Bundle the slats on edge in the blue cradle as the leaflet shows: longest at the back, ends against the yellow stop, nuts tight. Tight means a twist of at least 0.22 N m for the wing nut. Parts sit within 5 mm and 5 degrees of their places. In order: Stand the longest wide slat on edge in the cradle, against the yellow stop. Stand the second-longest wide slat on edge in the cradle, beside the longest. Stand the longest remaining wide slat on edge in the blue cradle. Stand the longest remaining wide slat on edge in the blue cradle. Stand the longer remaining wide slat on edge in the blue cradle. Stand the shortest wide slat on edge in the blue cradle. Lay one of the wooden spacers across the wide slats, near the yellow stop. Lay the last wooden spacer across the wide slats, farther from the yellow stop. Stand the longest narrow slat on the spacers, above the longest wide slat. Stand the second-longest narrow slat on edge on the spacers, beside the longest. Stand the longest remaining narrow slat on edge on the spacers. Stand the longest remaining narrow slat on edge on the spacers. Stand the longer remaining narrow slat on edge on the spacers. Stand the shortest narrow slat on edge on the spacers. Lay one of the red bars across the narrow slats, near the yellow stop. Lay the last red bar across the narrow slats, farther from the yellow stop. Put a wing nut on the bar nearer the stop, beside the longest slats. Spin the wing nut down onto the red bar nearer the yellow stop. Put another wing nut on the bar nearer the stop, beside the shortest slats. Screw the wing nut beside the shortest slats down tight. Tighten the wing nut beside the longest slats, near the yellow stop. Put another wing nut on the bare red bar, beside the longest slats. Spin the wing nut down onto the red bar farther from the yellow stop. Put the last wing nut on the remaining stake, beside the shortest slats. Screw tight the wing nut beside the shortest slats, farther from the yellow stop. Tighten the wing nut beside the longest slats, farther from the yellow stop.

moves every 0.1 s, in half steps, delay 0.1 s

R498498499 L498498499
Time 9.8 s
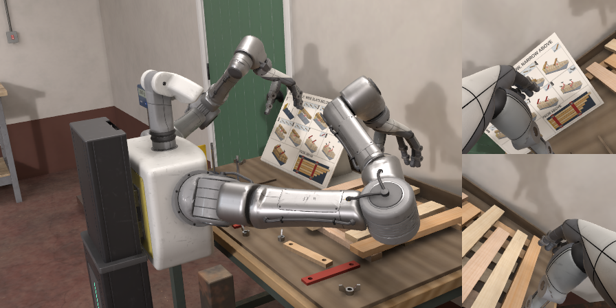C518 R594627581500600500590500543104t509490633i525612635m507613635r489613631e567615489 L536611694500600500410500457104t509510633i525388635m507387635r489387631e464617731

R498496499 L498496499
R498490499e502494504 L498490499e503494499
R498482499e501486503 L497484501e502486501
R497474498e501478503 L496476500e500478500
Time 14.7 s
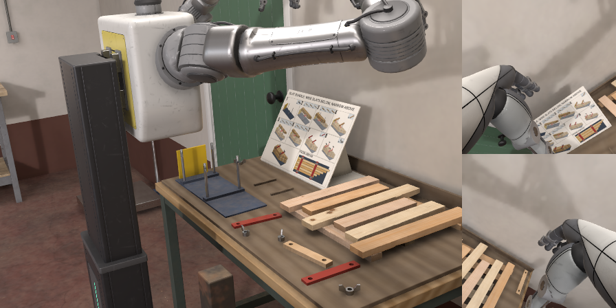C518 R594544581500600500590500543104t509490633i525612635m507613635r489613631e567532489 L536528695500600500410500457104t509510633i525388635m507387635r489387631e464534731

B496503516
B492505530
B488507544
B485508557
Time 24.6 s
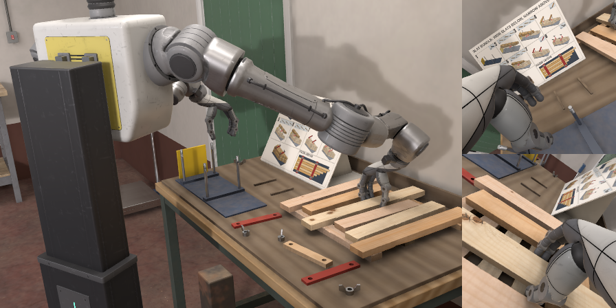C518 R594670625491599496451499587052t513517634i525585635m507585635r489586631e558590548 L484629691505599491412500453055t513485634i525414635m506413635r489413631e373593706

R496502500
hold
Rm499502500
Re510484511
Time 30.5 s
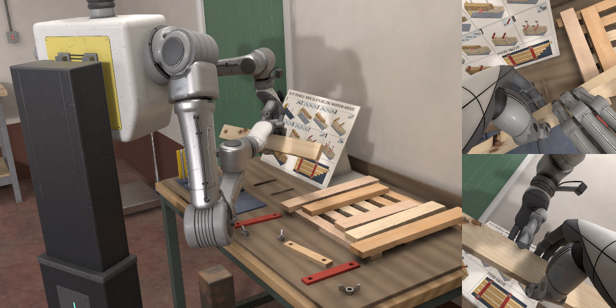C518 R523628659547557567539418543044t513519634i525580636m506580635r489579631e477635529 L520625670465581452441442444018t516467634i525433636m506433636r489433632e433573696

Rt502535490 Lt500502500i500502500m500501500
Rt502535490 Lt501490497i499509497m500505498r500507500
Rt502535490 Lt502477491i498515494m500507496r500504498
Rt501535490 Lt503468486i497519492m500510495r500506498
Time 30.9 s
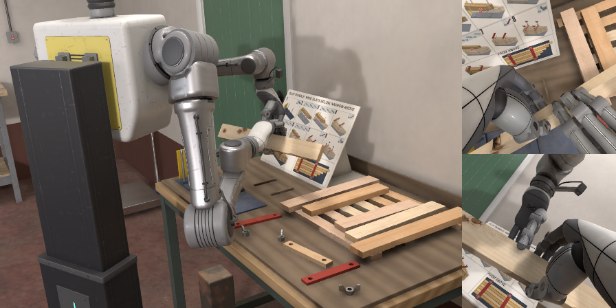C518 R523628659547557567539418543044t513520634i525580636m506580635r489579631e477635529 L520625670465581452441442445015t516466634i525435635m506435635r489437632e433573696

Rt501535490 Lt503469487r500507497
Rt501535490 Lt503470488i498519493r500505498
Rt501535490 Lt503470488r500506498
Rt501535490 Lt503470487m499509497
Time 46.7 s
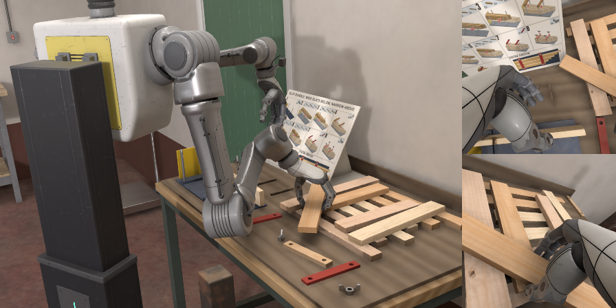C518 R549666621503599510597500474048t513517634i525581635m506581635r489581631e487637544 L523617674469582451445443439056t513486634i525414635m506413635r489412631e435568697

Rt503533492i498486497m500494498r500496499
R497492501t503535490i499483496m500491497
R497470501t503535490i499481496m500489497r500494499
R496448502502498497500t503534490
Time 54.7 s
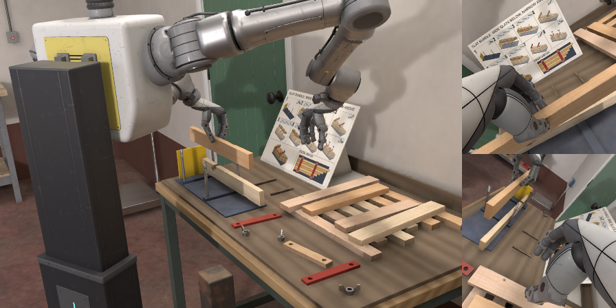C518 R556631643491600497452498588054t513516634i525585635m507586636r489586632e570526555 L478631690505599490412499453013t516465634i525436635m506436635r488438631e368588709

R575600558497498501500 Lt500475491
R569600555498500499500 Lt500476491r500504498
R559590546 Lt500477492i499513495
R536572529e490576555 Lt500478492m500505498
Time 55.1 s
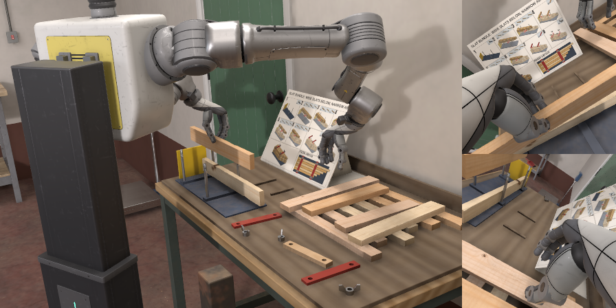C518 R571652654489599495451499587054t513516634i525585635m507586636r489586632e571548570 L479631690504599490412499453013t516465634i525436635m506436635r488438631e368587709

R518546513 Lt500479492
R505520503 Lt500479493i498512496r501503499
Lt500478492
Lt500476491i498513495m500506497r500504498
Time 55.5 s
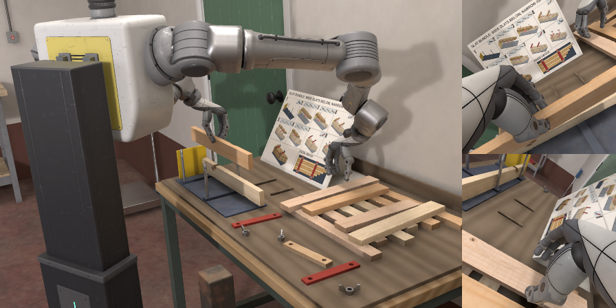C518 R574658656490599496451499587054t513516634i525585635m507586636r489586632e570554574 L479631690504599490412499453013t516465634i525436635m506436635r489437631e368588709

Lt500476491
R497498501 Lt500476491
L497498501501500498500t500475491r500503499
L499500502t500474490i497514495
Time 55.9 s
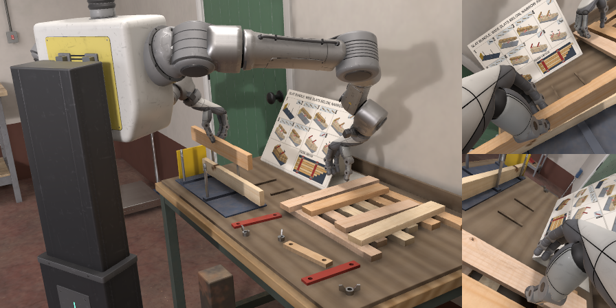C518 R574658656491599496452499587054t513516634i525585635m507586636r489586632e570554574 L479631690505599490412500453013t516465634i525436635m507436635r489437631e368588709

Lt500474490
Lt500474490r500504498
Lt500475490i498515494
Lt500475490
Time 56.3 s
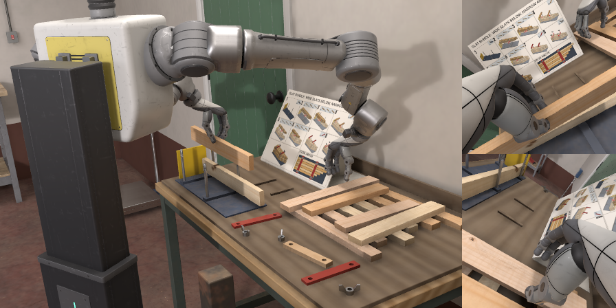C518 R574658656491599496452499587054t513516634i525585635m507586636r489586632e570554574 L479632690505599490412500453013t516465634i524436636m507436635r489437631e368588709

R497500498 Lt500475490r500503499
R497518498 L498508503495506497500t500474490m499507498
R495538497498500499500 L500522504490512496500t500474490
R495544497 L499538506492510497500t500474490
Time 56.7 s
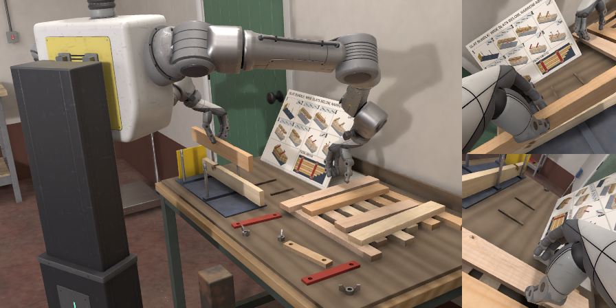C518 R573662656491599495451500587054t513516634i525585635m507586636r489586632e569557575 L479634690506599487410499457013t516465634i524436635m506436635r488437631e367588709

R497536498 L499548506t500475490
R497528498 L498556503t499476491i499514494m500506497
R498524496 L497556501t499477491
R497514498 L497556501t499477492i498513495r501503499
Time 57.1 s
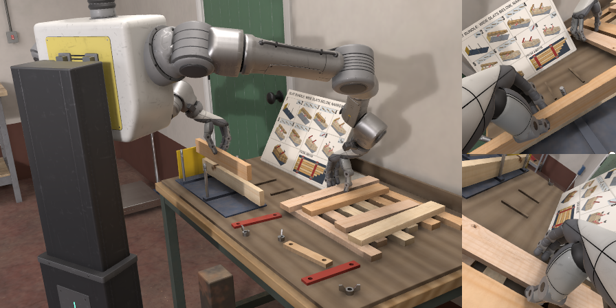C518 R573670656491599495451500587053t513516634i525585635m507586636r489586632e568563576 L479645691506599485409499459013t516465634i525436635m506436635r488437631e366593706

L497554501t499476491e501522484
L498548503t500474490i498514495
L500540504t500474490i498515494m500507497
L500526507t500473489i498516494
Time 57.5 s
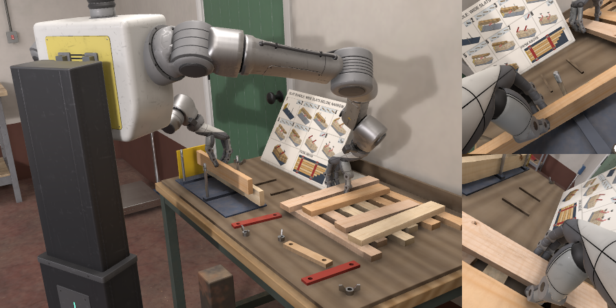C518 R573670656491599495452500587053t513516634i525585635m507586636r489586632e567563576 L480656692506599486409499459013t516465634i525436635m506436635r489437631e366598703

Rt500499500 L500516507499500497500t499473490
L497506505506500487500t499474490
L493504500512500477500t499474490
L489504498516500470500t499474490i498514494
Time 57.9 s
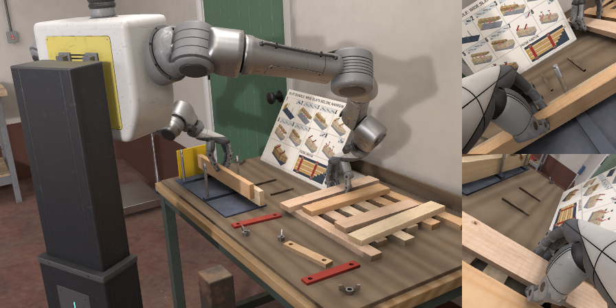C518 R573670655491599495452500587053t513516634i525585635m507586636r489586632e567563576 L480658693513598489409508459013t516465634i525436635m507437635r489437631e362602699

L489504498517500468500t499475490
Rt500499500 L491506499517500468500t499476491m499506497
L493508500516500470500t499475491i498516494m499507497
L494506501511500479500t499473489i498518493m499508496
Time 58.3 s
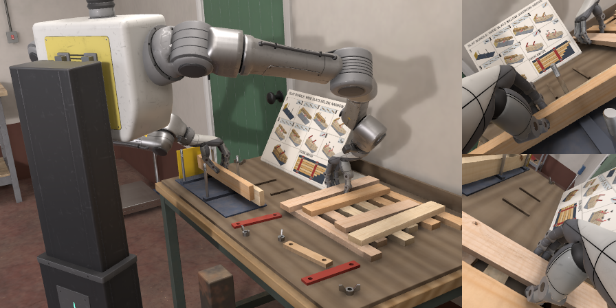C518 R573670655491599495452500587053t513516634i525585635m507586636r489586632e567564576 L479659693533594500413531461013t516464633i524435636m506436636r489437631e352613686

L496502502t500472488
Lt499472489m500508496
Lt499472489i497519492
Lt500471488i497520492m500509496
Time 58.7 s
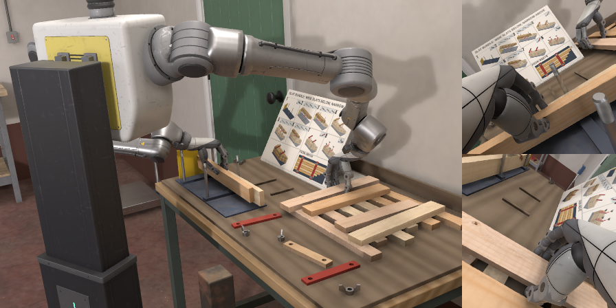C518 R573670655491599495452500587054t513516634i525585635m507586636r489586632e567564577 L479660692537593501414535462013t516464633i525435636m506436635r489436631e351615682

Lt499471488
Lt499472489
Re497522486 Lt499472489i497519492m500508496
Re494540475 Lt499473489
Re490548470 Lt499473489
Re488548474 Lt499473489
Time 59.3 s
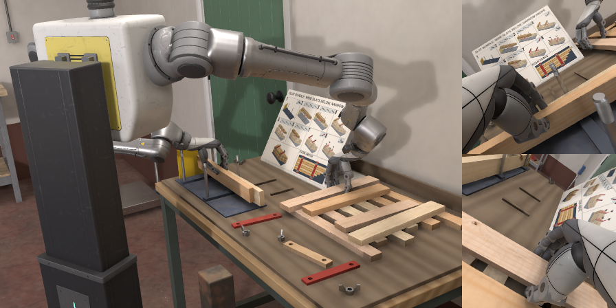C518 R573670655491599495451500587054t513516634i525585635m507586636r489586632e566569572 L479660692537593501414535462013t516464633i524435636m506436635r489436631e351615682

Re484554473 Lt499473489
Re480558476 Lt499473489
Re478560479 Lt499473489
Re475560484 Lt499472489
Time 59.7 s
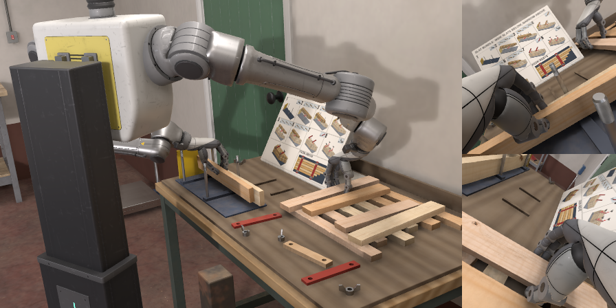C518 R573670655491599495451500587054t513516634i525585635m507586636r489586632e563580566 L479660692537593501414535462013t516464633i524435636m506436635r489436631e351615682

R497500501t501504500i500497500m500496500r500496500e476552490 Lt499486495i499510496m500504498r500502499
Rt501505500i500495500m500494500r500495500e482534498 Lt500501500i500501500m500501500r500501500
R497500501r500495500 Li500499500m500499500r500499500
Rt500499500i500495500m500494500r500495500 L500496504
